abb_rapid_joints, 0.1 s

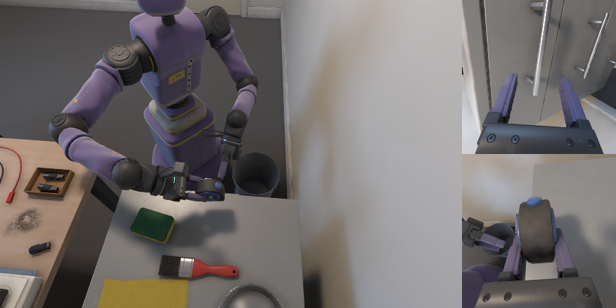R joints 92 68 -73 89 -58 46 -44, 511 -204 229, 54 67 -51, 78 -63 0, 32. L joints 48 15 -50 100 -140 54 -86, 439 -93 82, 42 -71 -57, -42 41 -81, 51. Torso joints 130. Camera 749 -319 799, -41 35 -84, 64 76 0
T_ROB_R: MoveAbsJ [91.8,67.9,-72.9,89.4,-57.7,45.9,-44.5], vmax, fine, tool0;
T_ROB_R: g_MoveTo 31.8;
T_ROB_L: MoveAbsJ [47.7,14.6,-50.5,100.2,-140.1,53.8,-85.7], vmax, fine, tool0;
T_ROB_L: g_MoveTo 51.2;
Set_torso [130.0];

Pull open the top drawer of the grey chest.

T_ROB_R: MoveAbsJ [91.8,67.8,-72.8,89.2,-57.6,46.0,-44.5], vmax, fine, tool0;
T_ROB_R: g_MoveTo 0.0;
T_ROB_L: MoveAbsJ [47.1,12.6,-51.6,97.2,-143.7,51.6,-85.7], vmax, fine, tool0;
T_ROB_L: g_MoveTo 49.8;
